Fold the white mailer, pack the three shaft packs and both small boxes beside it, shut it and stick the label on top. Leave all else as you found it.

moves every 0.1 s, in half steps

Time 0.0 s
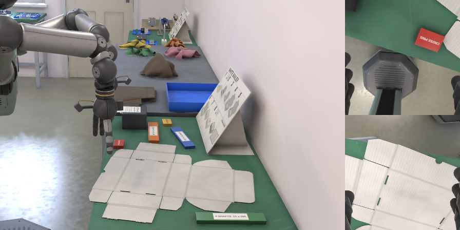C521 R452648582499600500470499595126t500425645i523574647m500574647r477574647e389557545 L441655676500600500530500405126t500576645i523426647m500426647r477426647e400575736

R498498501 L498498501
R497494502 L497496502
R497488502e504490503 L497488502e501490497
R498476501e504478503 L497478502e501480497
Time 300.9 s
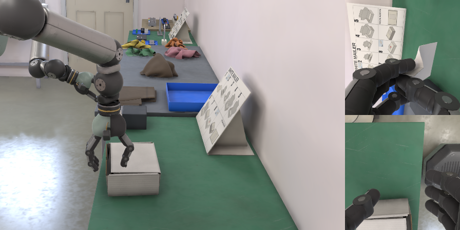C521 R462642530500600500401500487059t500461645i523538646m500538646r477538647e424534477 L445638670589545508455589496000t500502642i523506641m500492649r477511641e365577729

L545498388498500505500m500530483r500501500e538620424
L543498389499498507500e520630404
L544496390499498507500e508630383
L546496389498498505500i500501500m500531482e499628359
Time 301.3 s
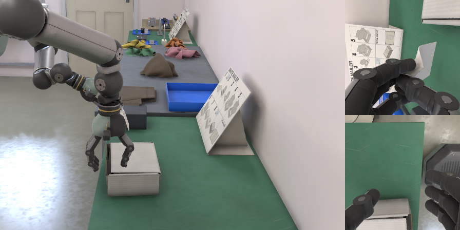C521 R462641530500600500401500487059t500461645i523538646m500538646r477538647e424534477 L455638645586550508451587495000t500502642i523507641m500492649r477511641e370604709

L546496389500498504500e491616340
L546496389501498506500e488598323
L546494389501498506500e485574314
L543494393500498504500e486548315
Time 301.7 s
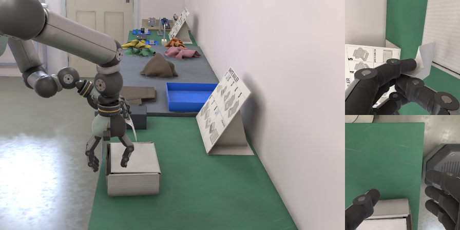C521 R462642530500600500401500487059t500461645i523538646m500538646r477538647e424534477 L466638621583554510446584494000t500502642i523507641m500492649r477511641e367625671

L543494396500500504500t500490496m500532481e490524327
L537494410500500504500e493504353
L527494437499500503500e495494397
L514496464e495494438
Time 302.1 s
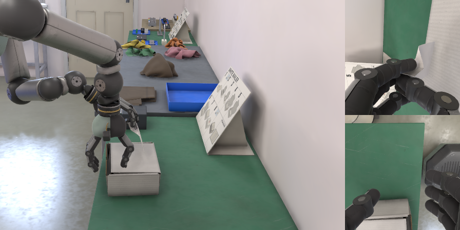C521 R462642529500600500401500487059t500461645i523538646m500538646r477538647e424534477 L474638602581558511442582493000t500502642i523507641m500492649r477511641e365628639

L505496488
Lm500533480
L498496501
hold
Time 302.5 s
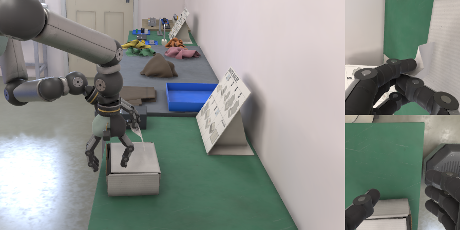C521 R462642530500600500401500487059t500461645i523538646m500538646r477538647e424534477 L474638601581558510443582493000t500502642i523507641m500492649r477511641e364627636

hold
Lt500491496m500533479
L497498504
hold
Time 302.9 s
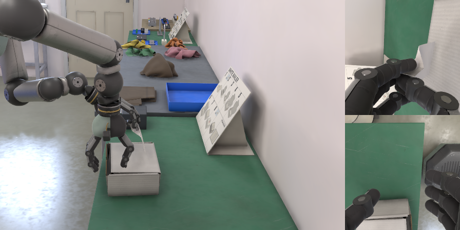C521 R462642529500600500401500487059t500461645i523538646m500538646r477538647e424534477 L474638601581558510443582493000t500502642i523507641m500492649r477511641e365627637

hold
hold
L499504503e496500493
L499510503499500503500e490500487
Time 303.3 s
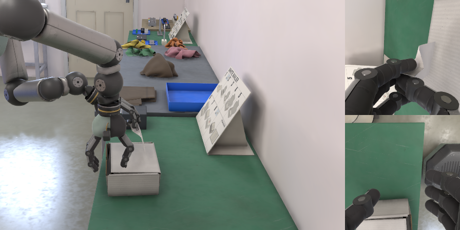C521 R462642530500600500401500487059t500461645i523538646m500538646r477538647e424534477 L475638601581558510443582493000t500502642i523507641m500492649r477511641e364628636

L499520503498500505500
L501528502499500507500
L502532503498500508500
L500534504498500508500
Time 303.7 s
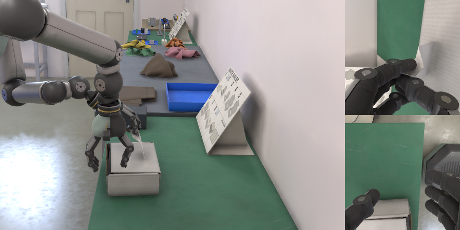C521 R462642529500600500401500487059t500461645i523538646m500538646r477538647e424534477 L475644601578562510439579492000t500502642i523507641m500492649r477511641e363628635

L495534503498500513500e512498509
L488534500497500515500e515498506
L486530499498500517500t500486494i500501500r500501500e512498498
L481530499498502517500e513498499
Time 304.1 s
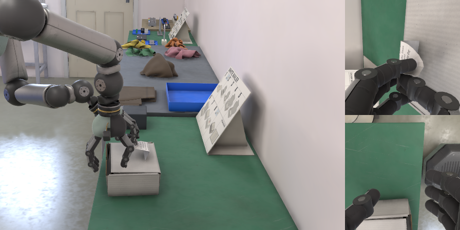C521 R462642530500600500401500487059t500461645i523538646m500538646r477538647e424534477 L473652601571570509431571491000t500504644i523508641m500493648r477512641e365627636

L481524499496500518500e515496503
L479526500496500518500i500501499e521496504
L481526499497500520500e523496501
L482526501498500522500e528494500
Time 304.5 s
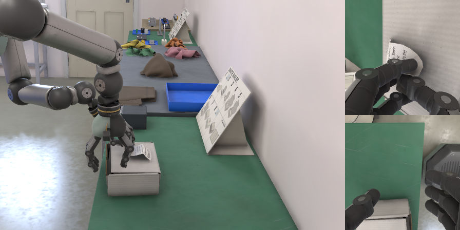C521 R462642530500600500401500487059t500461645i523538646m500538646r477538647e424534477 L469659601561579508421561490000t500505645i523509641m500493649r477512641e368627637

L486520499497500520500t500486493e531492499
L488516500497500520500t500485492e534492504
L491510500498500513500e525494504
hold
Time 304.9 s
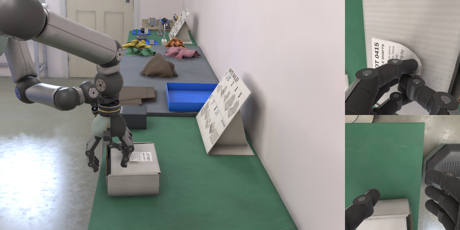C521 R462642530500600500401500487059t500461645i523538646m500538646r477538647e424534477 L467662600550586506415551489000t500504644i523509640m500493648r477512641e374625638

Lt500486493
hold
Rt500502500i500498500m500498500r500498500 Lt500490495m500519491
Rt500505500i500495500m500495500r500495500 Lt500497498m500509496
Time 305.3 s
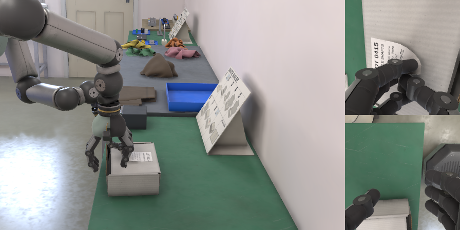C521 R462642530500600500401500487058t500461645i523538646m500537646r477537647e424534477 L467662600550586506414551489000t500504644i523509640m500492649r477512641e375625638

Rt500509500i500491500m500491500r500491500 Lt500501500m500501500
Rt500511500i500489500m500489500r500489500 Li500499500m500500499r500499500
Rt500512500i500488500m500488500r500488500 Lt500502500i500498500m500500499r500498500
Rt500512500i500488500m500488500r500488500 Lt500503500
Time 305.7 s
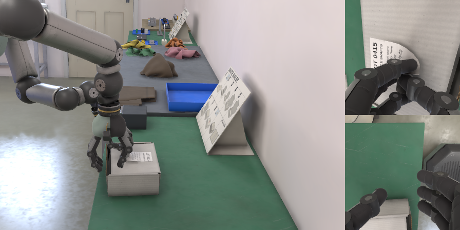C521 R462642530500600500401500487035t500472645i523526646m500525647r477526647e424534477 L467662600550586506414550489000t500503644i523508640m500489649r477511640e374625638

Rt500512500i500488500m500488500r500488500 Lt500506501i500496501m500499500r500496501
Rt500509500i500492500m500493500r500492500 Lt500511502i500490503m500497499r500487503
Rt500507498i500497499m500497499r500496499 Lt500517502i500483505m500494498r500481505
Rt500501500i500499500m500499500r500499500 Lt500523502i500482505m500492498r500477505
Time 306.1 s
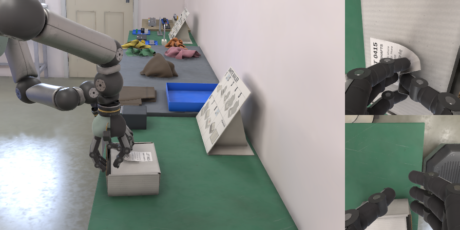C521 R462642530500600500401500487017t500482645i523517646m500517646r477516646e424534477 L467663600550587506414550489007t500510644i523497644m500486647r477498644e374625638

Rt500503500i500497500m500496500r500496500 Lt500527502i500481504m500492499r500480504
Rt500504499i500498500m500498500r500498500 Lt500510501m500495500r500486502
Rt500515494i500493497m500493497r500492497 Lt500501500m500498500
Rt500501500i500499500m500498500r500498500 Lt500495500i500496500r500496500
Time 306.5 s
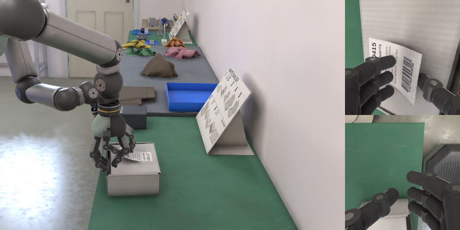C521 R462642530500600500401500487006t500489642i523513645m500513645r477512645e424534477 L467663600550587506414550489028t500525645i523482647m500480647r477482647e374625638

Rt500502500i500499500m500498500r500498500
Rt500506497i500496499m500496499r500496499
Rt500497502i500500501m500501501r500501501
Rt500501500i500499500m500499500r500499500
Rt500494503i500502501m500503501r500503501
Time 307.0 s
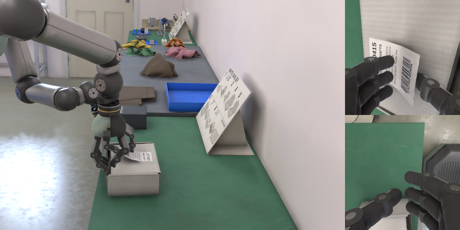C521 R462642530500600500401500487004t500489643i523512646m500511646r477511646e424534477 L467663600550587506414550489024t500522645i523480646m500480647r477480647e374625638

Ri500501501
hold
Le520498528
Le537494557
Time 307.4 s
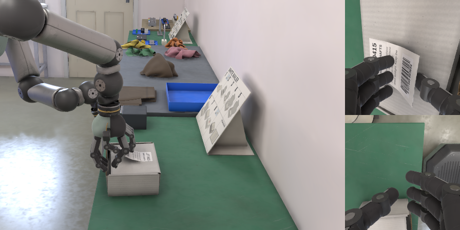C521 R462642529500600500401500487010t500486645i523513647m500513646r477513646e424534477 L467663600550586506414550489024t500522645i523480646m500480647r477480647e376625640

L498500505e536492565
Le527492556
Le517492548
Le509494541
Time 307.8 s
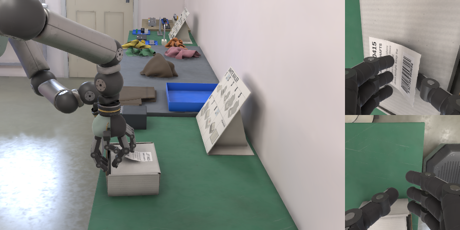C521 R462642530500600500401500487010t500486645i523513647m500513646r477513646e424534477 L467663600550586507414550489024t500522645i523480646m500480647r477480647e383623653

Le502496536
Le499498531
L497498502498500501500e496500525
Le492500523
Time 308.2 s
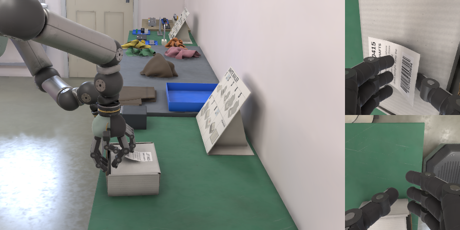C521 R462642530500600500401500487010t500486645i523513647m500513646r477513646e424534477 L467663600549587507414550489024t500522645i523480646m500480647r477480647e385622661

Le492500518
Le493500516
hold
Le494500510
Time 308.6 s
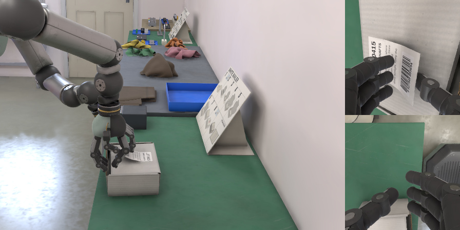C521 R462642530500600500401500487010t500486645i523513647m500513646r477513646e424534477 L467663600549587507414550489024t500522645i523480646m500480647r477480647e384621666

hold
Le496500509
hold
hold
